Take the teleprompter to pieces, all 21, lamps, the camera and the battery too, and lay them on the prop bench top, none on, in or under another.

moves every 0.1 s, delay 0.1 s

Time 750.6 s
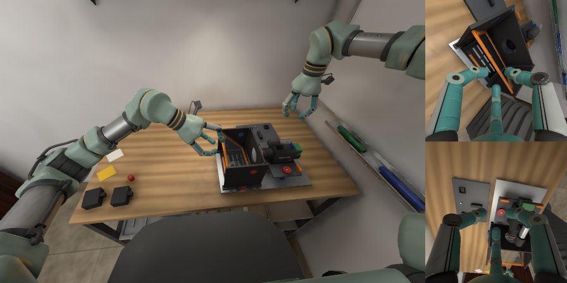C546 R579588373500600500476500403040t500472647i524514647m476514647e604522307 L502598340570571508570429508033t500526646i521488645m480488645e405583303 E494546

L507507499t500500501i499500500m501500500
L508507500t500495498i494504498m506504498
L509507500t500503502i505497503m494497503
L509507501t500502501
L509508501
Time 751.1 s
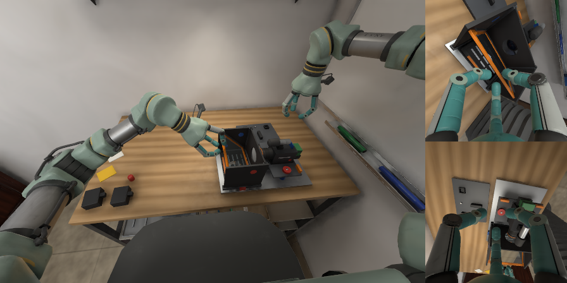C546 R579588373500600500476500403040t500472647i524514647m476514647e604522307 L505601341570571508570429508022t500521645i516491644m485491644e407585304 E494546

L508508501
L507507500
L505505499
L504503499
hold
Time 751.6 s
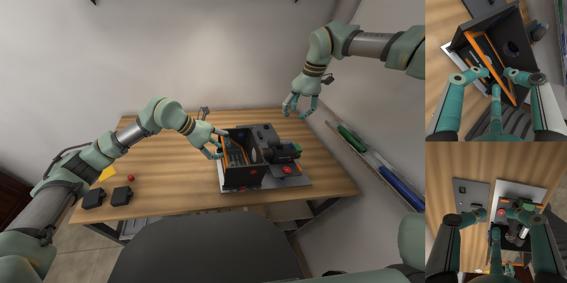C546 R579588373500600500476500403040t500472647i524514647m476514647e604522307 L509604341570571508570429508031t500524646i520488647m480488647e410586304 E494546

hold
hold
hold
Lt500495500i496503500m505502500
hold
Lt500495500i496503500m505503500
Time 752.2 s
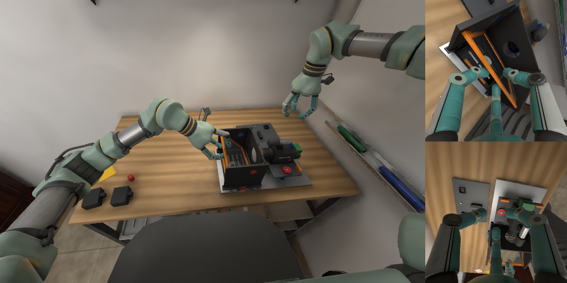C546 R579588373500600500476500403040t500472647i524514647m476514647e604522307 L509605341570571508570429508027t500521647i519489647m482489647e411587305 E494546

Lt500495500i495502500m505503500
Lt500495500i495502500m505503500
Lt500495500i495502500m505503500
Lt500495500i495503500m505503500
Lt500495500i495503500m505503500
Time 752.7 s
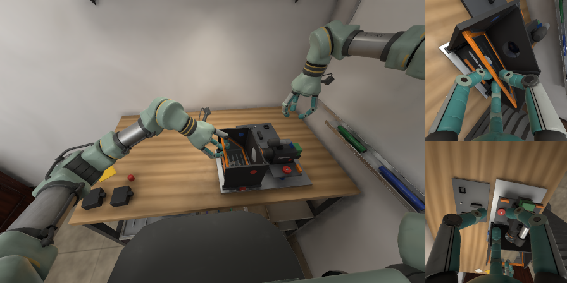C546 R579588373500600500476500403040t500472647i524514647m476514647e604522307 L509605341570571508570429508012t500514647i512493647m488493647e411587305 E494546

Lt500495500i495503500m506504499
Lt500501500i495504499m506504499
Lt500501499i494504499m506504499
Lt500490495i489507493m511507493
Lt500481491i481512486m519512485
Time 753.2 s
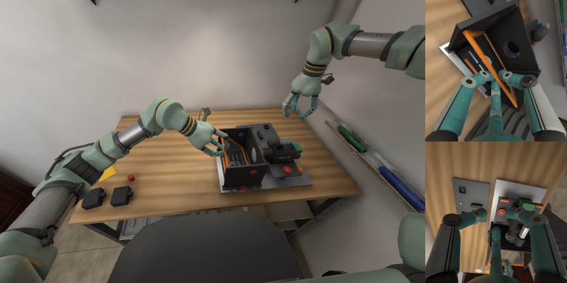C546 R579588373500600500476500403040t500472647i524514647m476514647e604522307 L509605341570571508570429508004t500513647i507495648m493495648e411587305 E494546

Lt500476487i475516478m526516477
Li476515479
Lt500479487
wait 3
L498498498
L497497498
L495496498
L494495498
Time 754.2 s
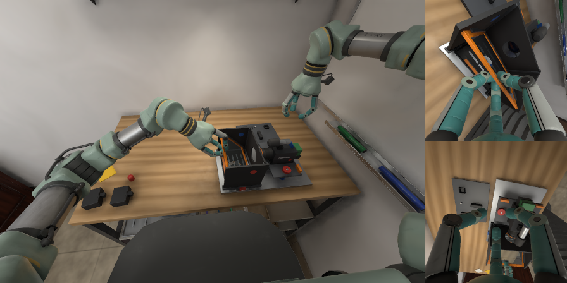C546 R579588373500600500476500403040t500472647i524514647m476514647e604522307 L509605341570571508570429508000t500509646i505496646m495496646e410587304 E494546

L494494498
L494494498
L494494498
L494493498
L494493498
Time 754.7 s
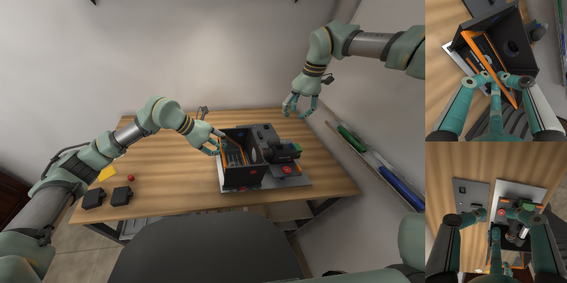C546 R579588373500600500476500403040t500472647i524514647m476514647e604522307 L507603341570571508570429508000t500509646i505496646m495496646e409586304 E494546

L494493498
L494494499
L494494499
L495495499
hold
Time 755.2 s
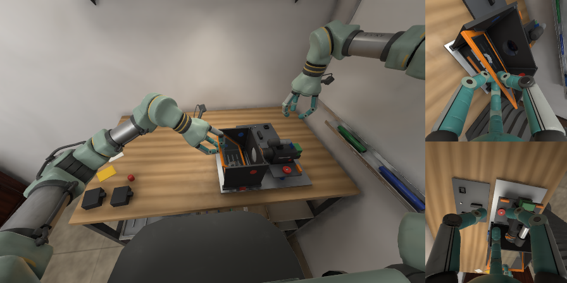C546 R579588373500600500476500403040t500472647i524514647m476514647e604522307 L506601341570571508570429508000t500509646i505496646m495496646e407585304 E494546

hold
hold
L497496499
L495493498
L492489498
L489485497
